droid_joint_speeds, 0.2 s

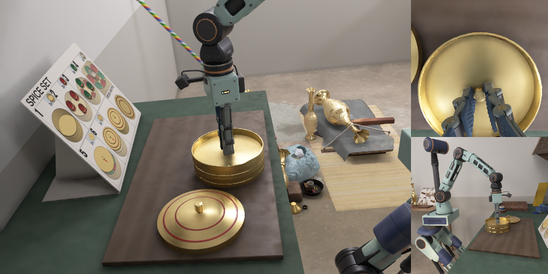R joints 1 27 -23 102 13 53 -38, 486 -159 78, 0 0 -100, 14 -99 0, 16. Torso joints 258. Camera 529 645 567, 0 -87 -50, -99 7 -12

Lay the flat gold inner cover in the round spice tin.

[0.00, 0.00, 0.00, 0.00, 0.00, 0.00, 0.00, 0.74, 0.000]
